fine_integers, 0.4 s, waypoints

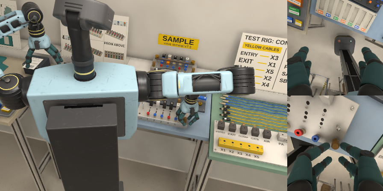R 245 -438 49, 0 0 -100, 4 -100 0, 21, tips 18 -19 131, 19 19 131, -19 15 130, -19 -15 130. L 362 203 341, 0 0 -100, 0 -100 0, 112, tips 19 66 131, 19 -66 131, -19 -66 131, -19 66 131. Base. Camera -620 -89 992, 75 -11 -66, -11 -99 4
24507,-43768,4942,31369,691,3,2134,1844,-1876,13095,1857,1878,13097,-1857,1543,12987,-1857,-1532,12991,36181,20343,34104,-31401,-4,20,11170,1858,6611,13104,1857,-6612,13102,-1857,-6611,13102,-1857,6614,13101,0,0,0

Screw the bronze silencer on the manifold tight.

25344,-45271,4942,26849,16309,19,1617,1844,-1403,13097,1857,1454,13103,-1857,1373,13073,-1857,-1384,13049,36168,20313,34125,-31398,1,4,11170,1858,6611,13104,1857,-6612,13102,-1857,-6611,13102,-1857,6615,13101,35,26,1
